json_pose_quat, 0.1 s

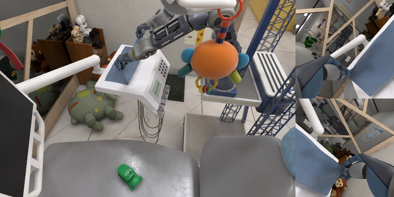R 736 -86 1124, 20 -7 -98, 93 -30 21, 0, tips 13 45 103, 18 53 105, 4 34 103, -11 39 102. L 767 256 1127, 21 -2 -98, -98 7 -21, 0, tips 8 -41 104, 15 -41 105, 2 -52 105, -10 -41 102. Camera 502 1034 1752, 11 -68 -73, -99 -17 0
{"right": {"position": [0.736, -0.086, 1.124], "rotation": [0.086, 0.805, 0.584, 0.059], "gripper": 0.000, "thumb": [0.013, 0.045, 0.103], "index": [0.018, 0.053, 0.105], "middle": [0.004, 0.034, 0.103], "ring": [-0.011, 0.039, 0.102]}, "left": {"position": [0.767, 0.256, 1.127], "rotation": [0.070, -0.677, 0.728, -0.077], "gripper": 0.000, "thumb": [0.008, -0.041, 0.104], "index": [0.015, -0.041, 0.105], "middle": [0.002, -0.052, 0.105], "ring": [-0.010, -0.041, 0.102]}}

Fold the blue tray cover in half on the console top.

{"right": {"position": [0.773, -0.090, 1.102], "rotation": [0.069, 0.783, 0.616, 0.054], "thumb": [0.014, 0.056, 0.097], "index": [0.017, 0.043, 0.102], "middle": [0.004, 0.033, 0.102], "ring": [-0.010, 0.039, 0.102]}, "left": {"position": [0.804, 0.251, 1.105], "rotation": [0.063, -0.678, 0.730, -0.062], "thumb": [0.014, -0.056, 0.098], "index": [0.016, -0.032, 0.101], "middle": [0.003, -0.047, 0.103]}}
